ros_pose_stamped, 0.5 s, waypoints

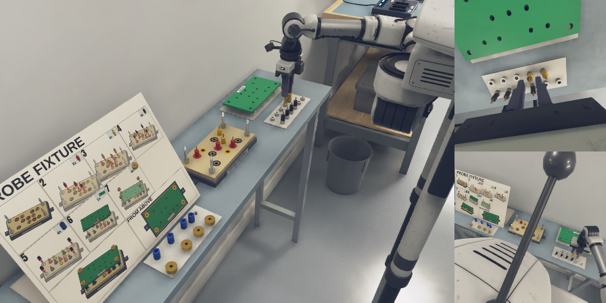R 609 -224 58, 0 0 -100, 0 -100 0, 22. Base. Camera 176 874 710, 41 -67 -61, -86 -51 -1
pose: {position: {x: 0.6086, y: -0.2242, z: 0.0585}, orientation: {x: -1.000, y: -0.002, z: -0.001, w: 0.002}}
gripper: {position: 0.0225}
base: {forward: 0.0000, left: 0.0000, turn_left: 0.000}

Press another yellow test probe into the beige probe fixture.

pose: {position: {x: 0.6090, y: -0.2245, z: 0.0282}, orientation: {x: -1.000, y: -0.002, z: -0.001, w: 0.000}}
base: {forward: -0.0001, left: 0.0002, turn_left: 0.000}
